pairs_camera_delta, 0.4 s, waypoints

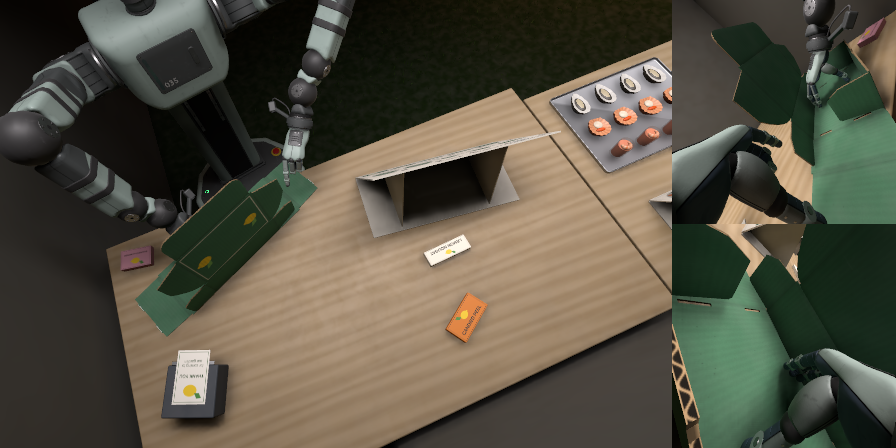R -302 58 1006, 10 37 92, 93 29 -22, 81, tips 13 -11 102, 18 89 104, 3 90 105, -10 90 102. L -117 -145 980, -3 59 80, 18 -79 59, 60, tips 13 10 103, 13 -89 104, 5 -36 62, -9 -34 56. Base. Camera 1732, -6 -36 -93

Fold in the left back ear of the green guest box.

R: position x=+0 y=+3 z=+6 rotation rx=+0.0 ry=+0.3 rz=-0.1 grip=-7 thumb thumb_x=+1 thumb_y=+5 thumb_z=+1 index index_x=+0 index_y=-1 index_z=+0 middle middle_x=+1 middle_y=-1 middle_z=+0 ring ring_x=+0 ring_y=+1 ring_z=+0 | L: position x=-45 y=+21 z=-39 rotation rx=-4.1 ry=+0.1 rz=-5.3 grip=+1 thumb thumb_x=+0 thumb_y=+0 thumb_z=+0 index index_x=+0 index_y=-1 index_z=+0 middle middle_x=+0 middle_y=+0 middle_z=+0 ring ring_x=+0 ring_y=+0 ring_z=+0 | base forward=+0 left=+0 turn_left=+0.0
